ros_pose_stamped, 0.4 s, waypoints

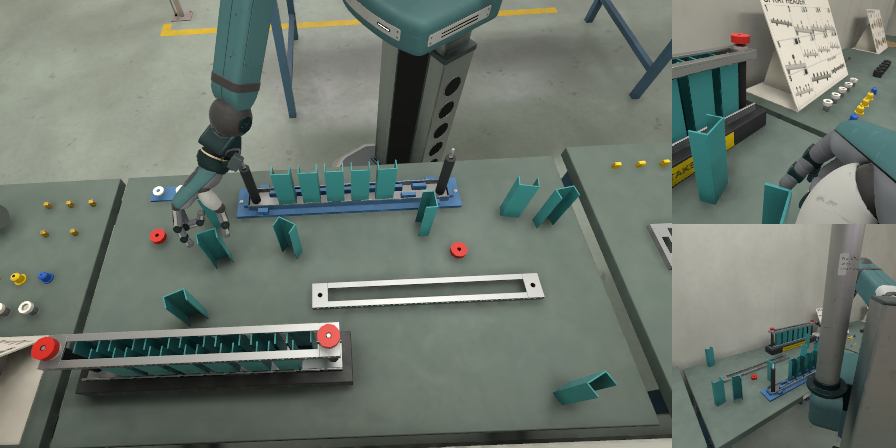R 703 256 111, 18 54 -82, 95 -31 0, 36, tips 15 11 125, 15 81 126, 6 43 74. Base. Camera 676 716 773, -26 -43 -86, -82 57 -4
pose: {position: {x: 0.7031, y: 0.2561, z: 0.1114}, orientation: {x: -0.774, y: -0.560, z: -0.241, w: 0.174}}
gripper: {position: 0.0362}
thumb: {thumb_x: 0.0147, thumb_y: 0.0112, thumb_z: 0.1248}
index: {index_x: 0.0148, index_y: 0.0813, index_z: 0.1256}
middle: {middle_x: 0.0061, middle_y: 0.0434, middle_z: 0.0738}
base: {forward: 0.0000, left: 0.0000, turn_left: 0.000}

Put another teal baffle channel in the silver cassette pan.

pose: {position: {x: 0.7032, y: 0.2565, z: 0.1351}, orientation: {x: -0.773, y: -0.560, z: -0.241, w: 0.174}}
gripper: {position: 0.0365}
thumb: {thumb_x: 0.0148, thumb_y: 0.0113, thumb_z: 0.1248}
index: {index_x: 0.0148, index_y: 0.0823, index_z: 0.1256}
middle: {middle_x: 0.0061, middle_y: 0.0435, middle_z: 0.0733}
